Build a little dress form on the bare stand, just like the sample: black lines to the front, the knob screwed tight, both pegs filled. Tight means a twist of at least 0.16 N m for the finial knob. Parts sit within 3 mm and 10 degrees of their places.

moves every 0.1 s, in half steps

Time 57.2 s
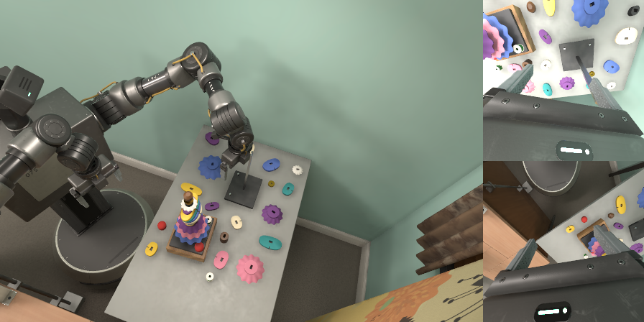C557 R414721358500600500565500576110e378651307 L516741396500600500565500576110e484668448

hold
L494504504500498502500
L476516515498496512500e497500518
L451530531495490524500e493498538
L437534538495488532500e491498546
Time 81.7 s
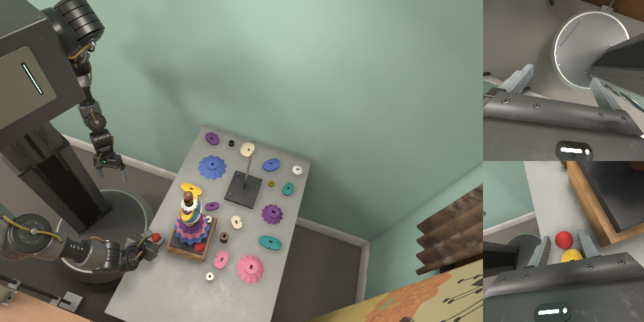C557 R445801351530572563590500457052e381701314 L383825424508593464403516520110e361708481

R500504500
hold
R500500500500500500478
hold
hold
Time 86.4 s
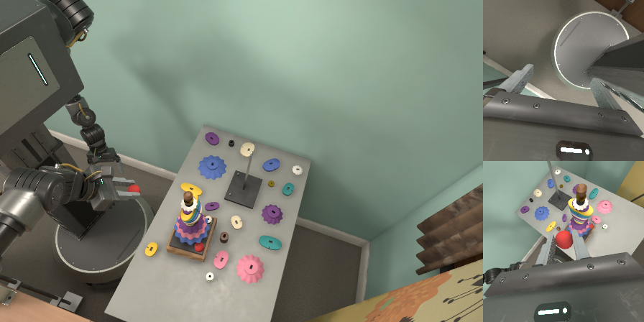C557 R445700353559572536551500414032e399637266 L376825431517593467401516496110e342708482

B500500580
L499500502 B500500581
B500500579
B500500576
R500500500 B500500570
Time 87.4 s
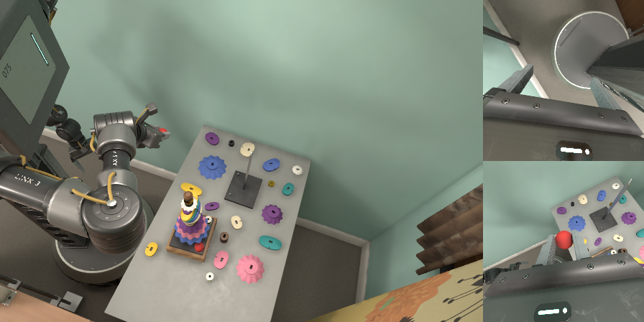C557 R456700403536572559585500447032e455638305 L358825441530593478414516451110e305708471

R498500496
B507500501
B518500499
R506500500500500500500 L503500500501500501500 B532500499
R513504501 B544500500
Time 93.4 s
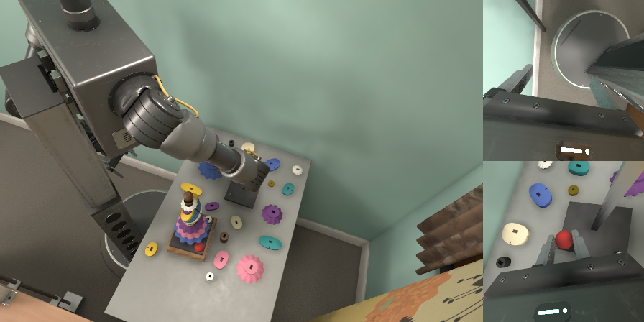C557 R526791423569572505508500400032e526705371 L396825442537593501460516410110e335708433

hold
hold
R500500500
hold
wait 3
R497502505
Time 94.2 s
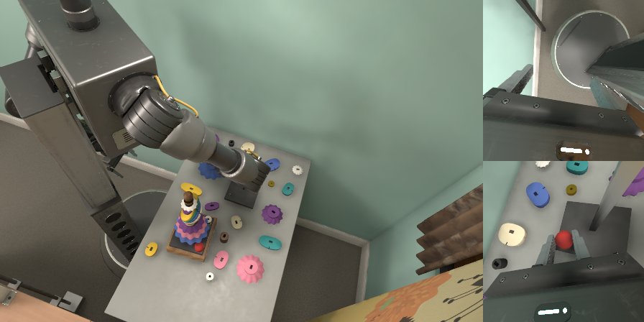C557 R526791422569572505508500400032e526705371 L396825442537593501460516410110e335708433

R495506507
R494508509
R495508507
R498510502
R500512500
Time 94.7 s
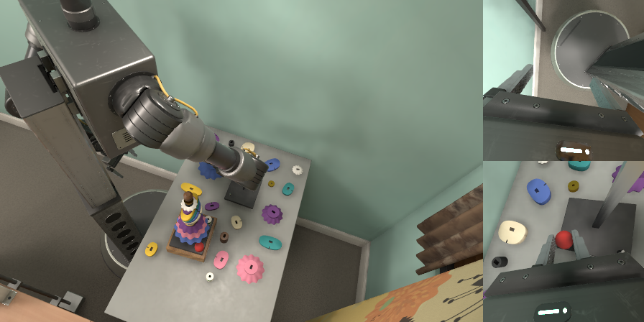C557 R525793424569572505508500400032e524706373 L396825442537593501460516410110e335708433

R500512500
R500500500
hold
hold
hold
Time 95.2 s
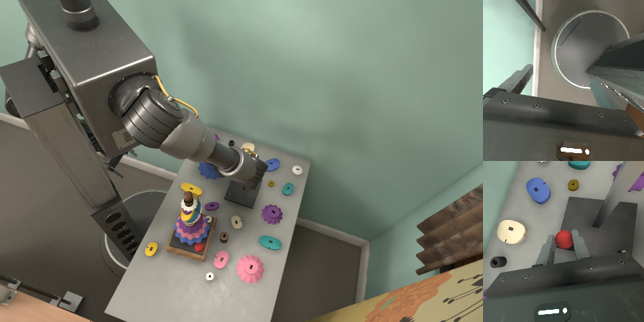C557 R525794424569572505508500400032e524706373 L396825442537593501460516410110e335708433

hold
hold
R500490500
R500482500
R500484500
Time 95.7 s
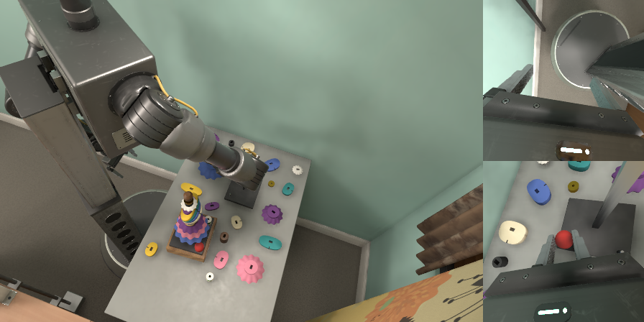C557 R525792424569572505508500400032e525706373 L396825442537593501460516410110e335708433

R500494500
hold
hold
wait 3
R500502500
R498506500
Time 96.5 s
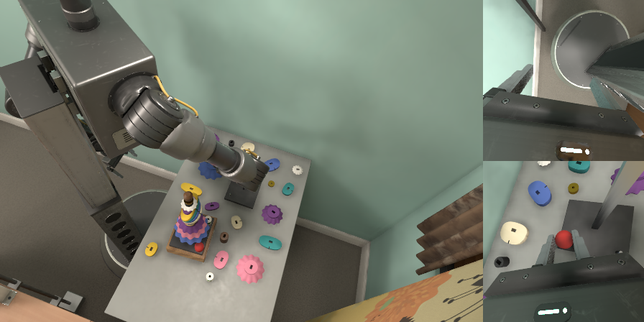C557 R525792424569572505508500400032e525706372 L396825442537593501460516410110e335708433

R498510500502500500500
R498512500
R500514500
R500514500
R500512500
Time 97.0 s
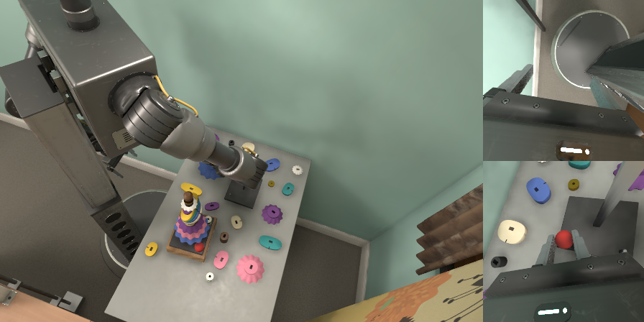C557 R525794424570572506508501400032e524706374 L396825442537593501460516410110e335708433

R500500500
hold
hold
hold
hold
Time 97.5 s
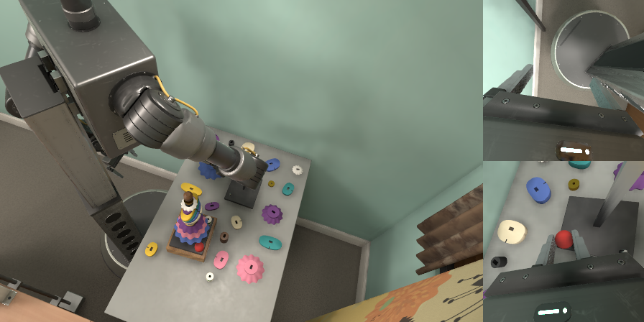C557 R525794424569572506508501400032e524706374 L396825442537593501460516410110e335708433

hold
R500494500498500500500
R500488500
R500486498
R500486498
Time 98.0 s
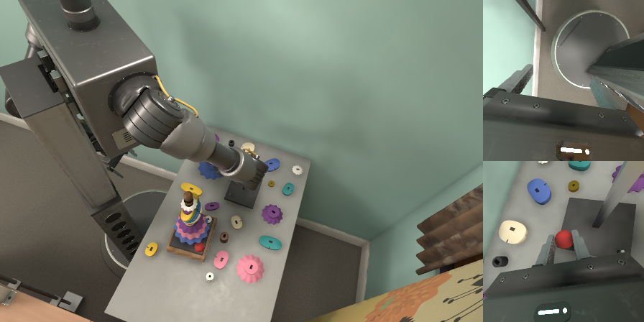C557 R525792424569572505508500400032e525706373 L396825442537593501460516410110e335708433

hold
hold
hold
hold
R500498500
hold
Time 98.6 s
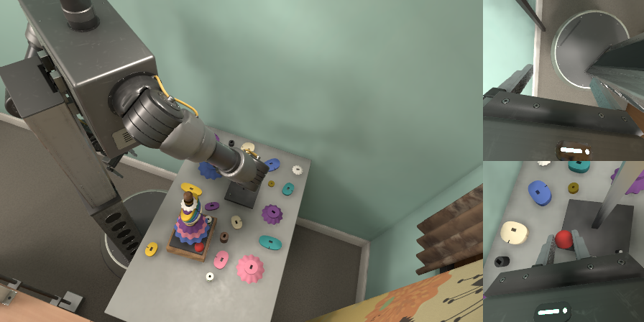C557 R525791424569572505508500400032e525706372 L396825442537593501460516410110e335708433

hold
hold
R500504500
R500508500
R500510500
R502512500
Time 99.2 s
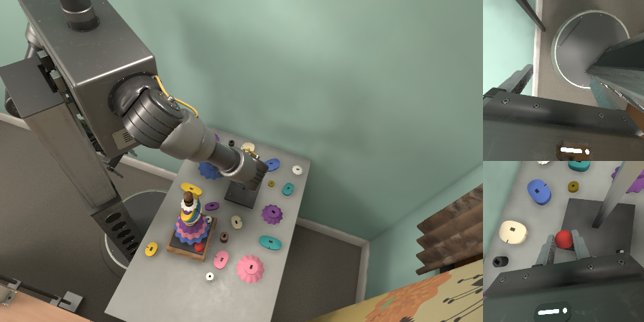C557 R525793424569572505508500400032e525706373 L396825442537593501460516410110e335708433

R502512498
R500512498
R500512500
R500512500
R498514502
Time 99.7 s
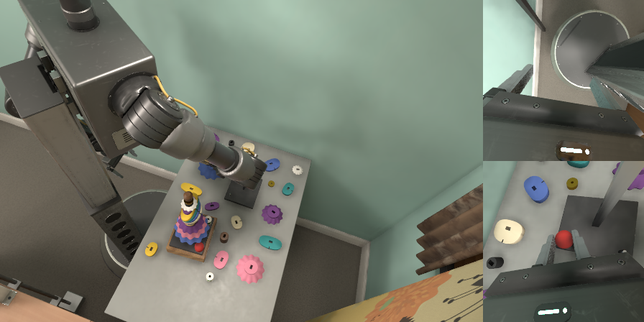C557 R525796423569572505508500400032e524707374 L396825442537593501460516410110e335708433

R498512502
R498508502
hold
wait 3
R498502502500500500515
R498502502500500500514
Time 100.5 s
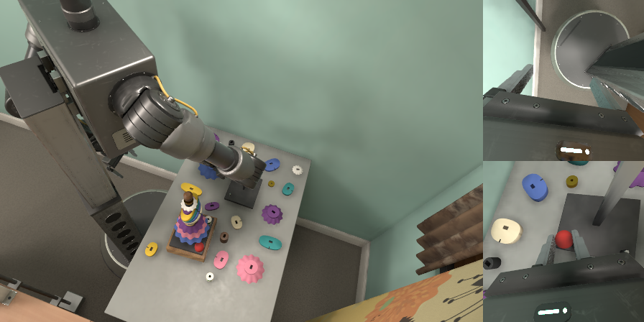C557 R525797423570572505507499400032e523707375 L396825442537593501460516410110e335708433

hold
hold
R500500500
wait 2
E493501
E474505
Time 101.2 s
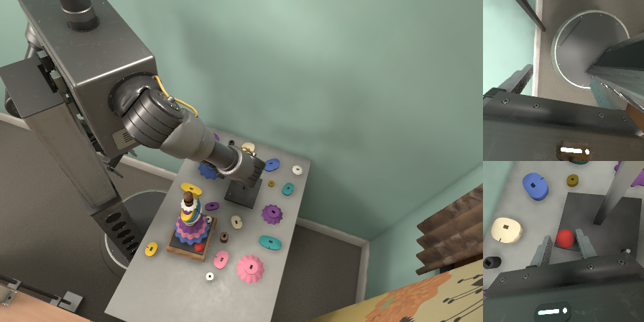C557 R525797424569572505508500400046e523707375 L396825442537593501460516410110e335708433

E444510
E411516
E381521
E358525
E345527
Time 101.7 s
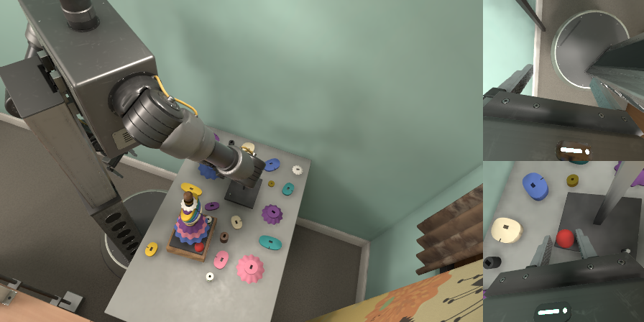C557 R525797424569572505508500400046e523707375 L396825442537593501460516410110e335708433

E343528
E351526
E370523
E398518
E433512
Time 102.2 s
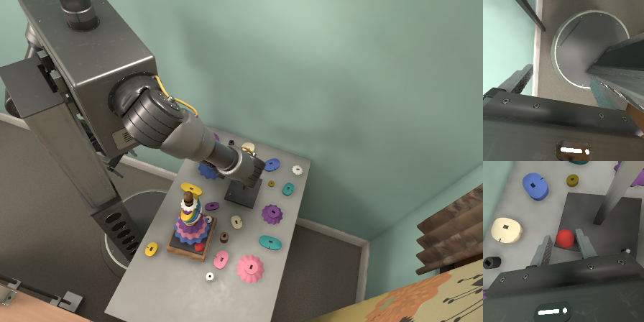C557 R525797424569572505508500400046e523707375 L396825442537593501460516410110e335708433

hold
hold
hold
hold
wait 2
R498498500
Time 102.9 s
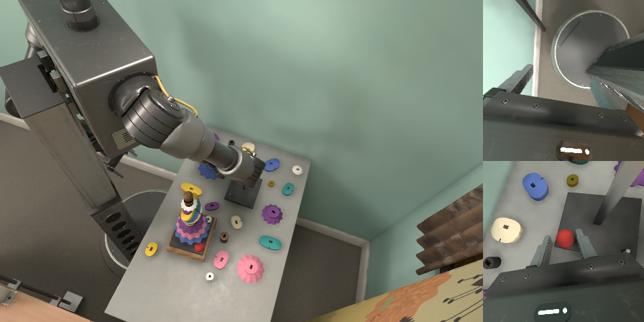C557 R525797424569572505508500400046e523707375 L396825442537593501460516410110e335708433

R490490500502500500500
R480476495
R471456479
R468444454500500502500
R486448417500502510500
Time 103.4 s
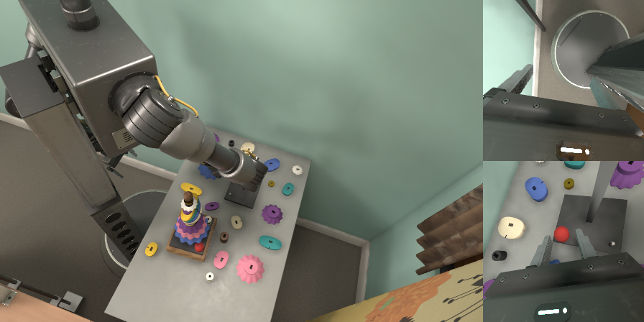C557 R520790420569572506508500400046e525706370 L396825442537593500460516410110e335708433

R506462384499504518500
R515480365499508530500
R509488360498510542500
R502492376498510544500
R497492390500508538500e446476331
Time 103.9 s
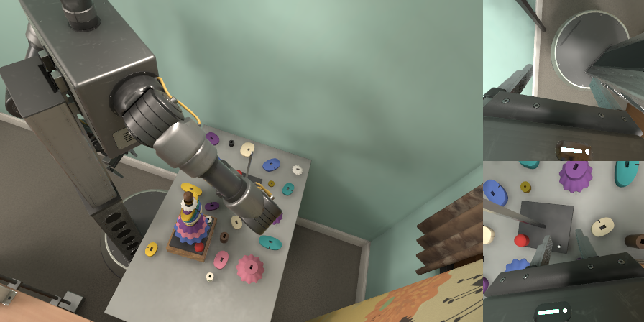C557 R521784392550586501502501400046e528697331 L396825442537593500460516410110e335708433

R491494393500508536500e456468374
R488494383500510542500e483442397
R482498369500510548500
R473500362501512552500
R463500360503512554500
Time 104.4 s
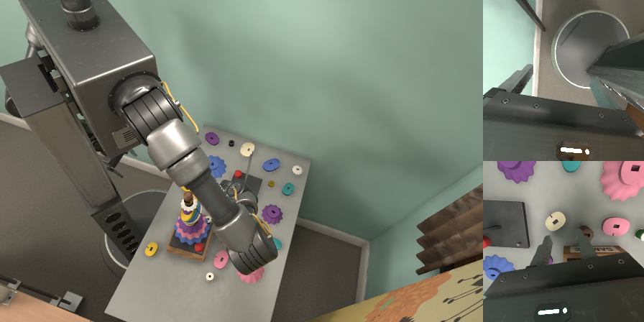C557 R517783363517599499494500400046e523682304 L396825442537593500460516410110e335708434

R457500364505512552500
R453502366506512550500
R448506369506512546500
R448512375506510538500
R449522387505506526500
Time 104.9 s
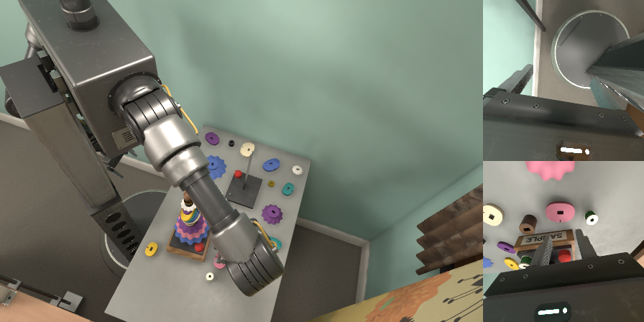C557 R505784327473596505483500401046e522664292 L396825442537593500460516410110e335708433

R457528406503504514500
R469530438502502506500
R484526467500500502500
R492516490
hold
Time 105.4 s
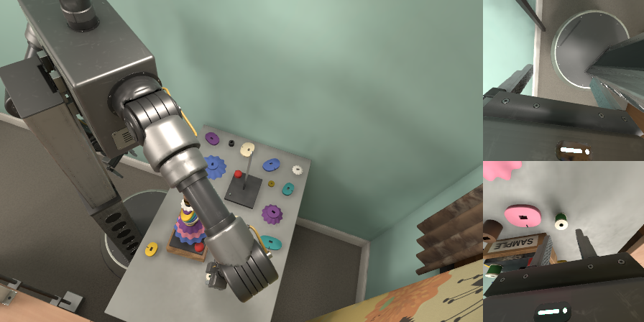C557 R498791313466594507482501402046e519665290 L396825442537593501460516410110e335708433

hold
R500500502
hold
hold
hold
R500510502
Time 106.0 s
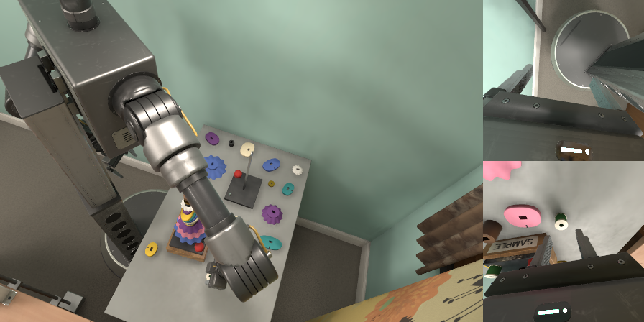C557 R498791313466594506482500402046e519665290 L396825442537593501460516410110e335708433

R498524502
R496542504
R496554504
R498550504
R498534502
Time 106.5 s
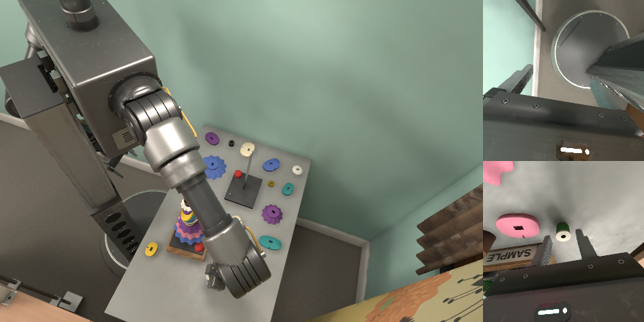C557 R497799314466594507482500402046e516675293 L396825442537593501460516410110e335708433

R500518500
R500508500
hold
hold
R500500500500500500475
hold
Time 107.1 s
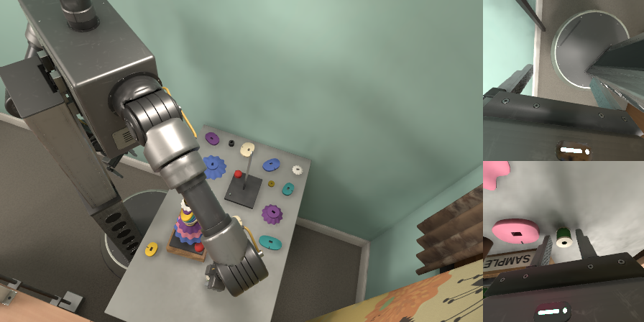C557 R497803314466594507482500402046e516677294 L396825442537593501460516410110e335708433

hold
hold
hold
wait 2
R500500500498500500495
hold
